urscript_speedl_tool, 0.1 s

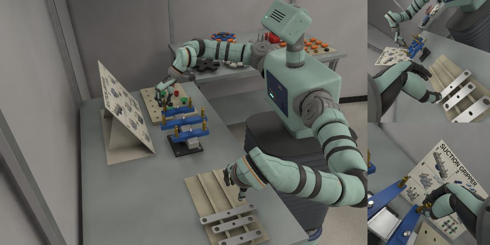R -95 605 980, -1 100 -5, -95 -3 -30, 6, tips 11 30 104, 19 49 105, 3 48 104. L 124 607 521, 0 100 0, 30 0 -95, 44, tips 13 -11 105, 17 -67 106, 3 -68 105. Base. Camera 750, -2 58 81, 100 3 0

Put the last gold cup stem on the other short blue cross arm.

speedl(in_tool([0.002, -0.004, 0.011, 0.00, 0.00, 0.00]), a=5) # right
rq_move(255) # right
set_thumb([0.000, 0.000, 0.000]) # right
set_index([0.000, 0.000, 0.000]) # right
set_middle([0.000, 0.000, 0.000]) # right
speedl(in_tool([0.000, 0.000, 0.000, 0.00, 0.00, 0.00]), a=5) # left
rq_move(116) # left
set_thumb([0.000, 0.000, 0.000]) # left
set_index([0.000, 0.000, 0.000]) # left
set_middle([0.000, 0.000, 0.000]) # left
set_base([0.000, 0.000, 0.00])
